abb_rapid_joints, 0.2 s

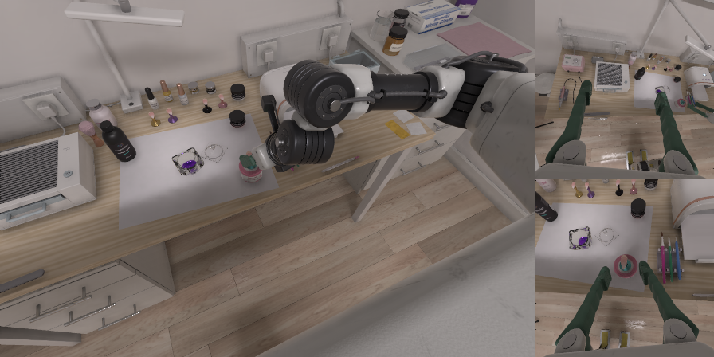R joints 94 35 -76 121 -84 -56 -25, 583 -168 136, 62 11 -78, 17 -99 0, 56. L joints 28 109 34 132 -62 5 -38, 542 404 496, 71 -17 -68, -15 -98 8, 124. Torso joints 421. Camera 194 -28 648, 51 -22 -83, -40 -92 0
T_ROB_R: MoveAbsJ [93.7,34.8,-76.4,121.3,-83.8,-55.9,-24.7], vmax, fine, tool0;
T_ROB_R: g_MoveTo 56.4;
T_ROB_L: MoveAbsJ [28.3,109.3,34.2,131.9,-62.1,5.1,-37.7], vmax, fine, tool0;
T_ROB_L: g_MoveTo 124.0;
Set_torso [421.1];

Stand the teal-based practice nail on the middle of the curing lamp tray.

T_ROB_R: MoveAbsJ [94.1,35.7,-77.9,120.4,-79.3,-55.9,-28.5], vmax, fine, tool0;
T_ROB_R: g_MoveTo 44.4;
T_ROB_L: MoveAbsJ [28.3,109.4,34.3,131.9,-62.0,5.1,-37.6], vmax, fine, tool0;
